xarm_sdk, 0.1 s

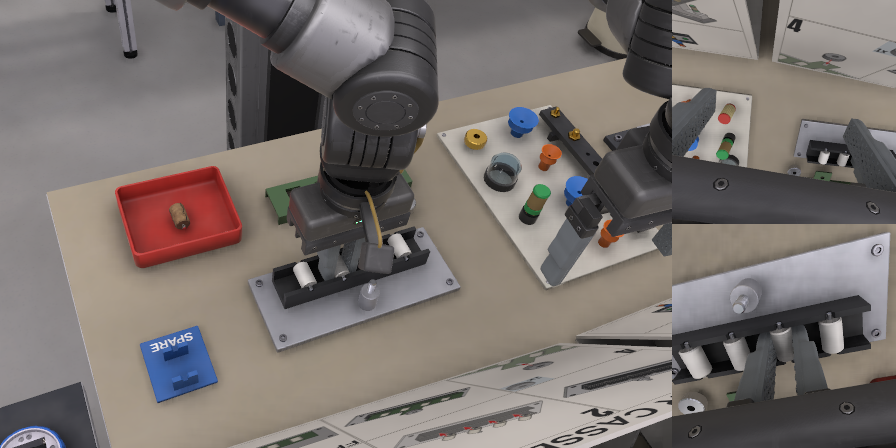R 492 -144 35, 0 0 -100, 9 -100 0, 16. L 631 44 178, 0 0 -100, 0 -100 0, 110. Camera 856 -351 635, -54 29 -79, 33 94 12
right.set_servo_cartesian([492.1, -144.4, 35.1, 180.0, 0.2, 4.9])
right.set_gripper_position(120)
left.set_servo_cartesian([631.4, 44.2, 178.2, -180.0, 0.0, 0.0])
left.set_gripper_position(850)

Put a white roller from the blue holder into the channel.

right.set_servo_cartesian([491.2, -144.5, 33.9, 180.0, 0.0, 5.0])
right.set_gripper_position(236)
left.set_servo_cartesian([631.4, 44.2, 178.3, -180.0, 0.0, 0.0])
